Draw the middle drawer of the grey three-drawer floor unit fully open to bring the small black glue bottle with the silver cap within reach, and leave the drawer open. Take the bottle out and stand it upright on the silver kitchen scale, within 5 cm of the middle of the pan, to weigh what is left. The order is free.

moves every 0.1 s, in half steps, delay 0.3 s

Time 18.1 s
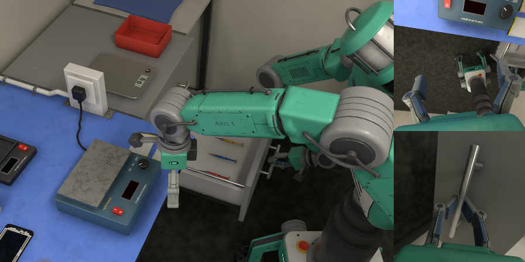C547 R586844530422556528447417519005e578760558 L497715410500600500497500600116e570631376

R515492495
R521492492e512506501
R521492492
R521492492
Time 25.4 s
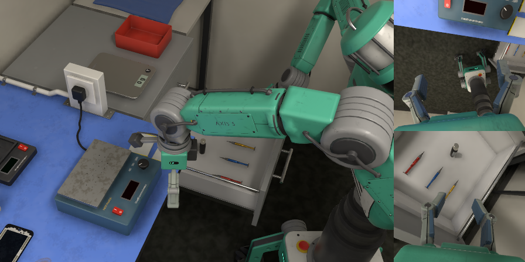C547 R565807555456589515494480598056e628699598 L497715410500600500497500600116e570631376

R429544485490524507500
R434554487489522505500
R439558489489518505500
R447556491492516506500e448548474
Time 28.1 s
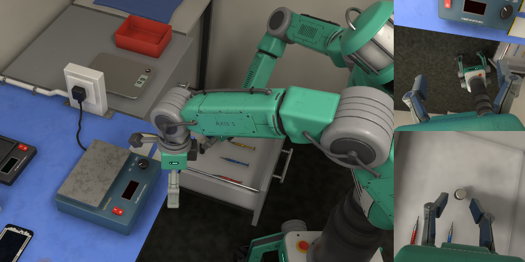C547 R524844551453587516533500594044e585729584 L497715410500600500497500600116e570631376

R496506502500500500500
hold
hold
R502496499500500500474
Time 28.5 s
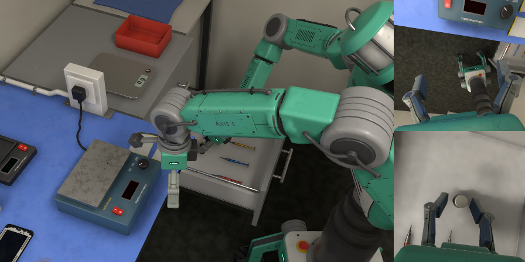C547 R522850552453587516533500594044e582733581 L497715410500600500497500600116e570631376

hold
hold
hold
hold
hold
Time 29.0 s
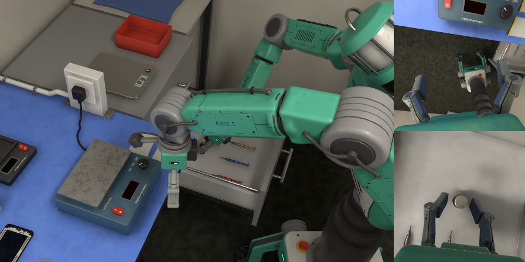C547 R522850552453587516533500594044e583734581 L497715410500600500497500600116e570631376

hold
R500496500500500500493
hold
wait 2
R503480496
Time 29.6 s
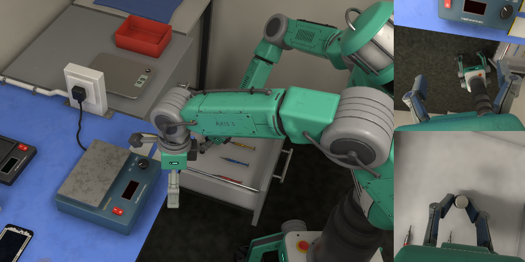C547 R522850552453587516533500594024e583734581 L497715410500600500497500600116e570631376

R503464496
R504446498
R502432499
R503420501
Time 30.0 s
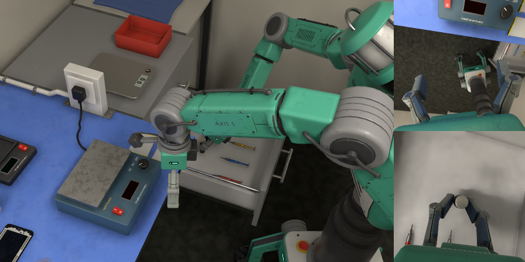C547 R522847551453587516533500594024e583733581 L497715410500600500497500600116e570631376

R503414501e530460526
R502410499
R499410498
R496410497
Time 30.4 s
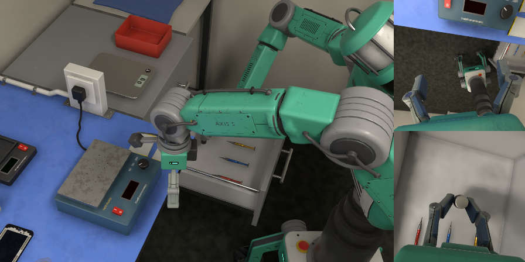C547 R522832552453587516533500594024e586724586 L497715410500600500497500600116e570631376

R496410495
R494410496
R491410495
R489410494
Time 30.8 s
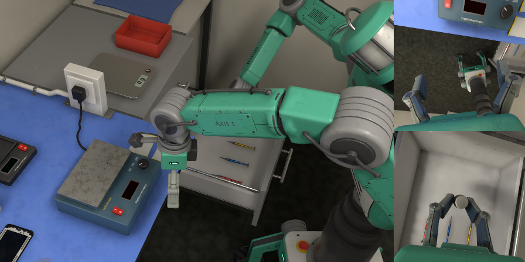C547 R522816551453587516533501594024e593715592 L497715410500600500497500600116e570631376

R487410495
R486412493
R484412494
R480412496
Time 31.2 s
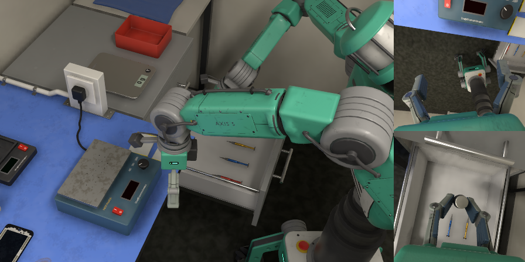C547 R520794550453587516533501594024e599708595 L497715410500600500497500600116e570631376

R479414497
R474416497
R468416497e487492495
R462418498e481492493
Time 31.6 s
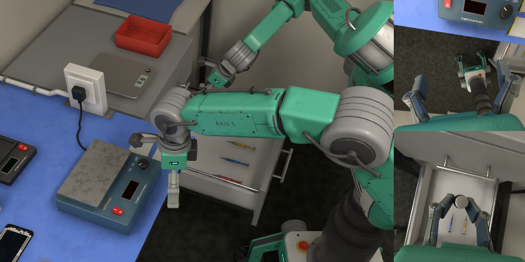C547 R516775550453587516533500594024e602703596 L497715410500600500497500600116e570631376

R460422499e472490493
R453424500
R447430500
R436444501
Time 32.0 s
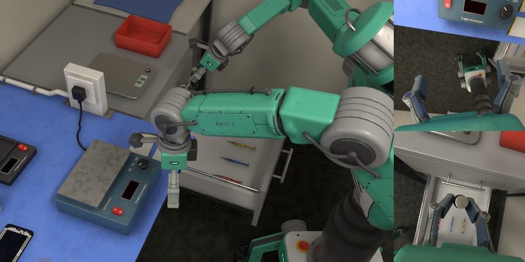C547 R508758550454587516533501594024e600701595 L497715410500600500497500600116e570631376

R427460499
R420474500
R419484501
R416490500e438504467
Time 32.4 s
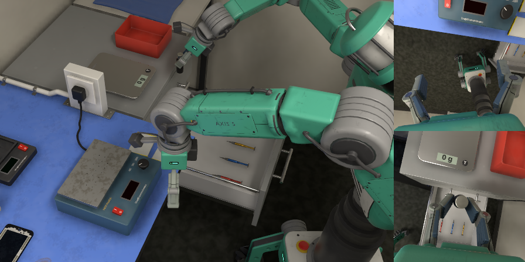C547 R497746550454587516533500594024e591697592 L497715410500600500497500600116e570631376

R414492500
R415496502
R417496506
R419500511
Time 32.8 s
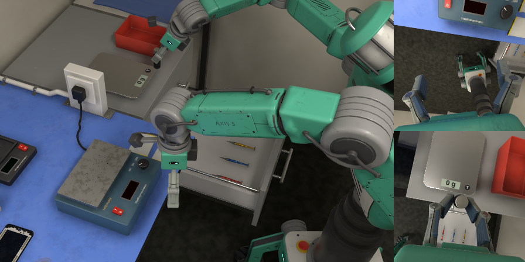C547 R479742550454587516533500594024e578696586 L497715410500600500497500600116e570630376

R423506514
R433522514
R448534511
R463534511
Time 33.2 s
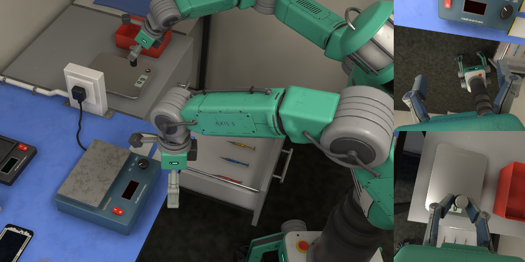C547 R457743552454588516533501594024e564695576 L497715410500600500497500600116e570630376

R475524507
R490512502
hold
hold
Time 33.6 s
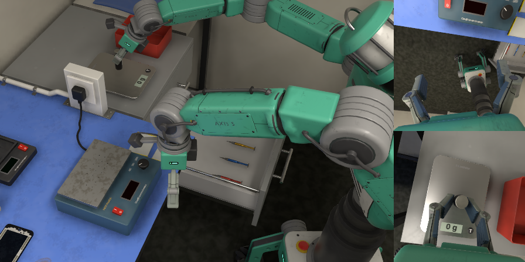C547 R446750555454587516533501594024e556697568 L497715410500600500497500600116e570630376

hold
R502496499
R502498499
R501504497
R503510496e495516494 Le493508503
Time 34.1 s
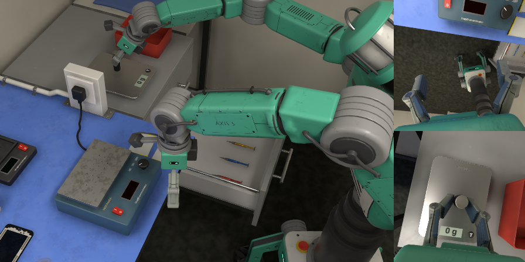C547 R445751555453587516533500594024e555698566 L497715410500600500497500600116e570630376

R504514498
R504514500
R502508499
R501504497
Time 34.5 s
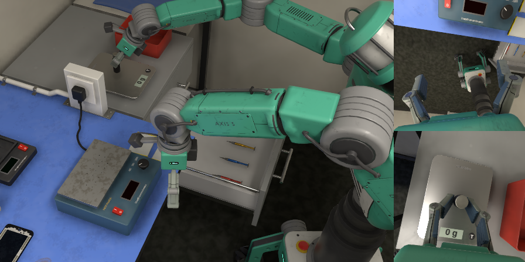C547 R445753555453587516533500594024e555699566 L497715410500600500497500600116e570630376

R501502497
R503502496
hold
hold
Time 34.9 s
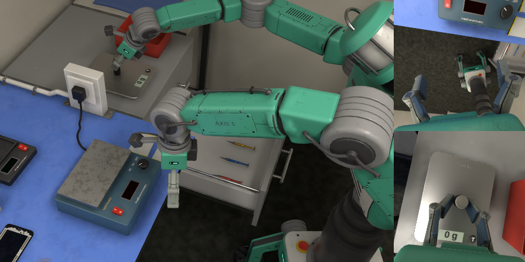C547 R445756555453587516533500594024e555701566 L497715410500600500497500600116e570630376

hold
R502496499500500500531
hold
hold
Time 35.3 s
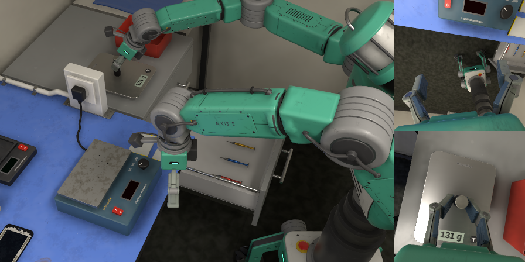C547 R445756555453587516533500594024e555701566 L497715410500600500497500600116e570630376

hold
hold
hold
hold
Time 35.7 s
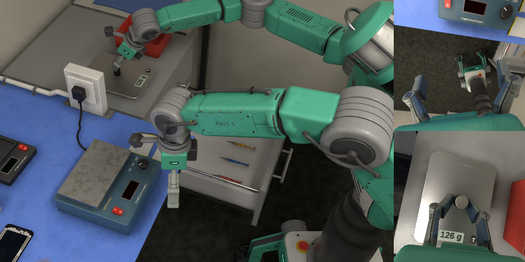C547 R445756555453587516533500594024e554701566 L497715410500600500497500600116e570630376

hold
R504494498500500500505
R507486497
R514474496500500500510
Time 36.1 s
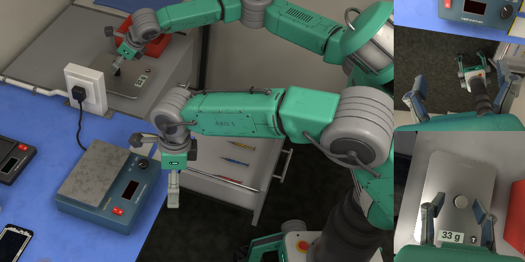C547 R445756555453587516533500594055e554701566 L497715410500600500497500600116e570630376

R519460493
R524450491500500500512
R532446487
R536442488500500500509
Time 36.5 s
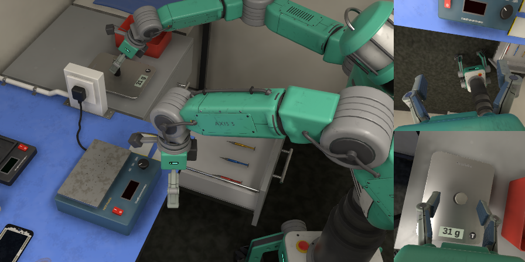C547 R447753554453587516533500594070e555700567 L497715410500600500497500600116e570630376

R540442486
R544446486500500500508
R548448484e523492520
R550450485502500499508
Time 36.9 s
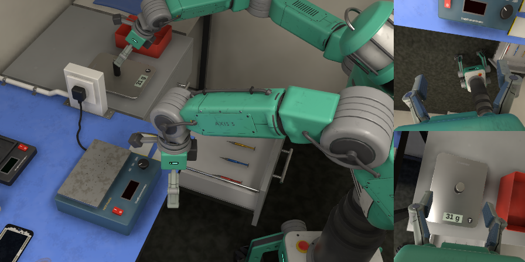C547 R453742552453587516533501594091e560695572 L497715410500600500497500600116e570630376

R550454485
R549456486499500498506
R549460486
R547466487499500498503
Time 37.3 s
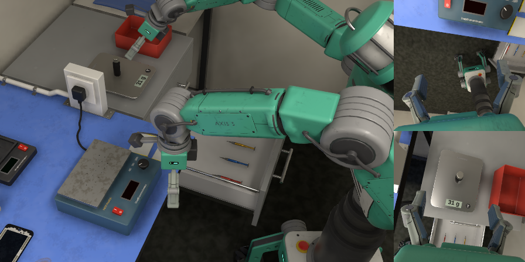C547 R464731549453587517533500594107e566692577 L497715410500600500497500600116e570630376

R537474489500500500500
R527482492
R515490495
hold
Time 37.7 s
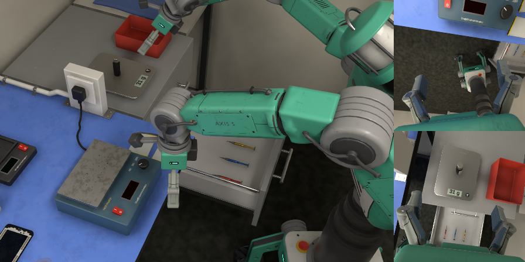C547 R474724547453587516533500594116e572689581 L497715410500600500497500600116e570630376

hold
R501496497
hold
hold
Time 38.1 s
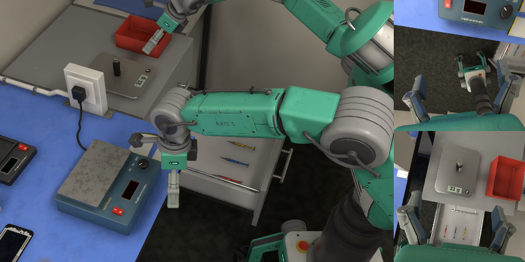C547 R476723546453587516533500594116e574689583 L497715410500600500497500600116e570630376

hold
R503494496
hold
hold
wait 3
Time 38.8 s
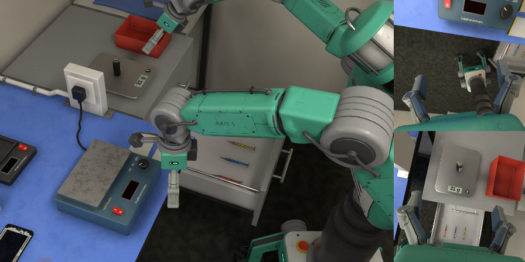C547 R476723546453587516533500594116e574688582 L497715410500600500497500600116e570630376

hold
hold
hold
hold
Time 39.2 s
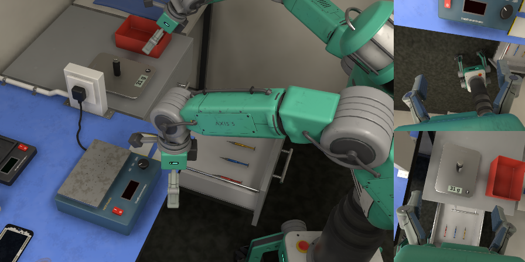C547 R476723546453587516533500594116e573688582 L497715410500600500497500600116e570630376

hold
R502496499
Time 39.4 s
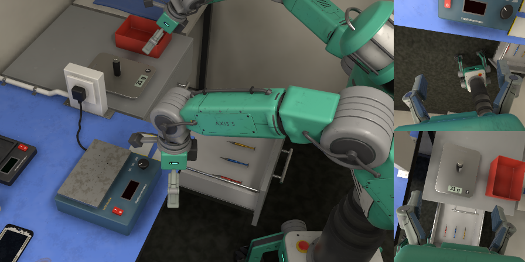C547 R476723546453587516533500594116e573688582 L497715410500600500497500600116e570630376

done
